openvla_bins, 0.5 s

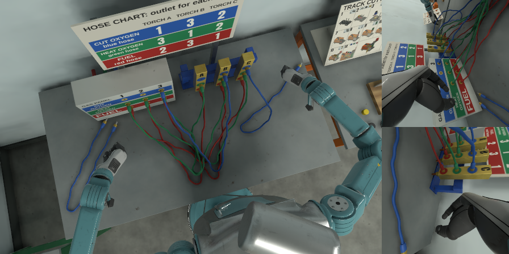R 428 -242 1216, 23 -50 84, -93 -37 4, 10, tips 15 29 124, 15 65 125, 6 44 74. L -286 84 1019, -45 -31 84, -72 68 -14, 10, tips 15 -29 124, 16 -65 125, 6 -44 74. Base. Camera 1274, 0 -19 -98

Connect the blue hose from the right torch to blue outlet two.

166 117 176 132 136 178 27 128 128 128 128 128 128 128 128 128 128 128 128 128 128 128 27 128 128 128 128 128 128 128 128 128 128 128 128
